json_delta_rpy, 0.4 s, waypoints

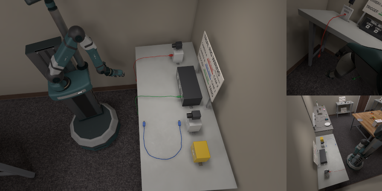R -27 431 815, -30 7 -95, 25 97 -1, 33, tips 15 13 124, 15 80 125, 6 43 74. Base. Camera 1007 378 2024, -53 13 -84, 33 94 -6

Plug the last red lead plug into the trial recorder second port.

{"arm": {"position": {"x": -3.5, "y": 33.0, "z": -49.6}, "rotation": {"roll": 4.0, "pitch": 5.9, "yaw": -6.0}, "grip": 0.24, "thumb": {"thumb_x": 0.1, "thumb_y": 8.8, "thumb_z": -0.5}, "index": {"index_x": 0.0, "index_y": -9.0, "index_z": -0.6}, "middle": {"middle_x": 0.0, "middle_y": 0.2, "middle_z": -0.5}}}
